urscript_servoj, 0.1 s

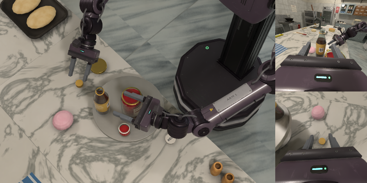R joints 61 40 -51 68 -48 -17 -112, 756 -231 70, 68 30 -67, 41 -91 0, 51. L joints 92 25 -120 50 33 40 -68, 754 31 219, 36 -93 -9, -93 -37 1, 72. Torso joints 684. Camera 1130 521 1579, -30 -32 -90, -73 69 -1
servoj([1.0693, 0.6979, -0.8844, 1.1792, -0.8462, -0.2935, -1.9592]) # right
rq_move(136) # right
servoj([1.6044, 0.4418, -2.0986, 0.8673, 0.5710, 0.6947, -1.1882]) # left
rq_move(88) # left
set_torso([0.684])

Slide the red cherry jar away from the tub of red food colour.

servoj([1.0664, 0.7011, -0.8831, 1.1859, -0.8455, -0.2949, -1.9569]) # right
servoj([1.6820, 0.5081, -2.1565, 1.0470, 0.5526, 0.5883, -1.2141]) # left
rq_move(14) # left
